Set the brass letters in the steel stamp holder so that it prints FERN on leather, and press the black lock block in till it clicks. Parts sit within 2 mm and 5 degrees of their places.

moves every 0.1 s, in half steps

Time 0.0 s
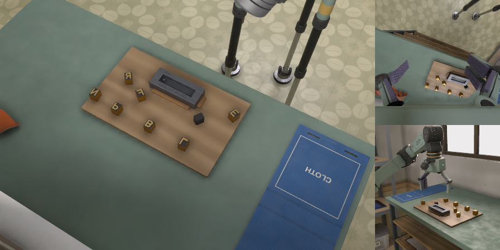C561 R472674465500600500598500482120e538641410

hold
R499504493500492500500
R500510480500478500496
R500514467500470500500
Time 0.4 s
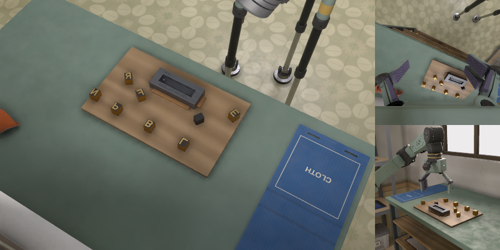C561 R472675462500600500600500492116e540641409

R499518460500468500497
R499522453500466500500
R499526447500464500500
R501528443500466500500
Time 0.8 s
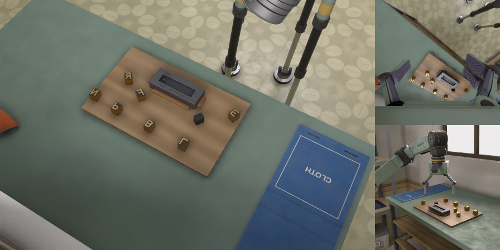C561 R472680452500600500599500517114e545642406

R501528440500466500496
R500528439500468500500
R498528436500466500496
R499528437500468500500
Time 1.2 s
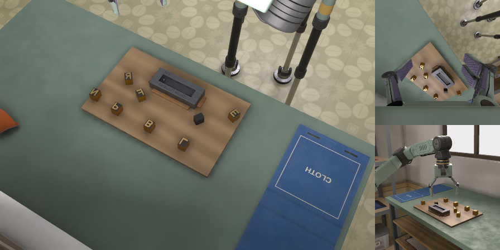C561 R472686439500600500592500540107e551644402

R499530437500466500500
R499530440498466501500
R500530439498466501497
R501528443500468500500
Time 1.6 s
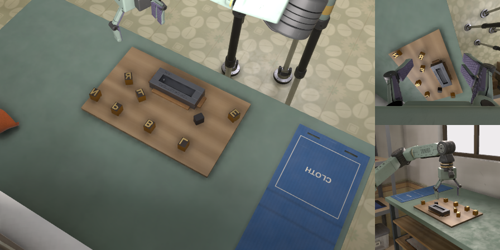C561 R472692426500600500579500561104e556647399

R501526446500466500497
R499526450500466500500
R499524453500466500500
R499520457500466500500
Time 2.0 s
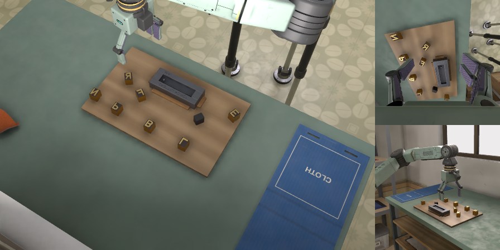C561 R472697416500600501562499578102e559649398

R499516463497468500500
R500512477497476500500
R500506490498488501497
R500500497
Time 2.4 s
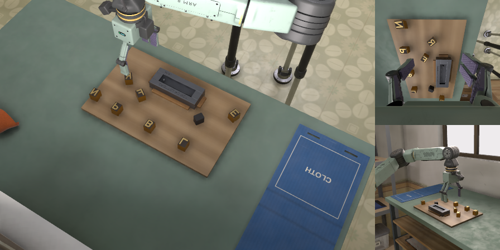C561 R472699412500600500550500586099e560649397

hold
hold
hold
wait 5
R488504494502500499493
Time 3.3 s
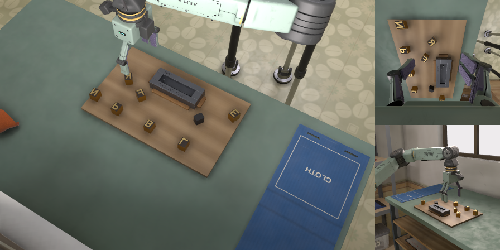C561 R472699412500600500551500586099e561649397

R477506490502500499484
R466508486
R462508484498500501481
R457510481498498501500
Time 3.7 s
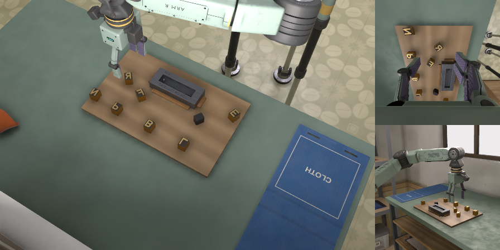C561 R465701409500600500550500586074e555650398

R454512477500498500489
R449512477
R447514478498500501487
R447514478
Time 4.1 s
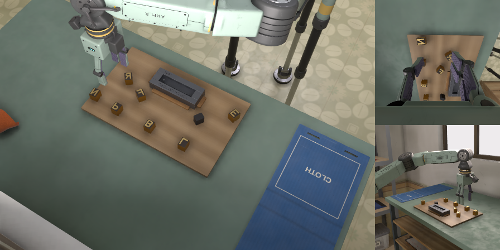C561 R454703404500600500550499587059e545653401

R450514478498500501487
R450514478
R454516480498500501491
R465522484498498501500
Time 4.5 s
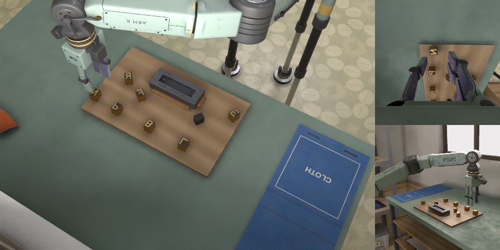C561 R444707399501600500550500587046e534657405

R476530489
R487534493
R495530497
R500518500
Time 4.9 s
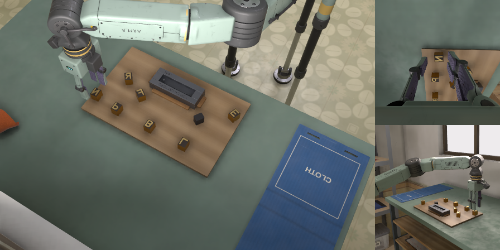C561 R442713398500600500549500587046e531660406

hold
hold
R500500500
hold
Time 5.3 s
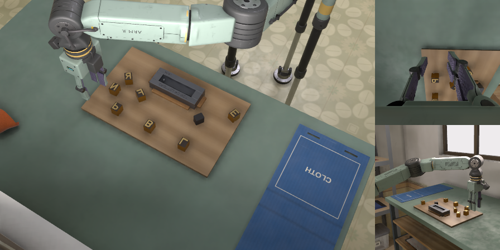C561 R442713398500600500549500587046e532661405

hold
R504500502500498500500
R511500504500496500497
R518500506500496500500
R525500509500496500495
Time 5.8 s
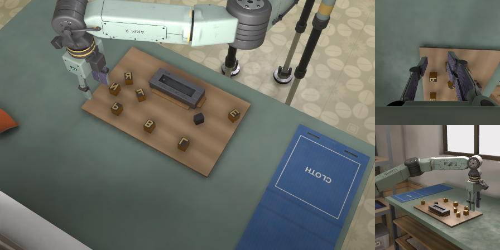C561 R444713399500600500547500588043e534660404

R525502509500496500500
R525502509500494500500
R523508510
R520514510502496499500
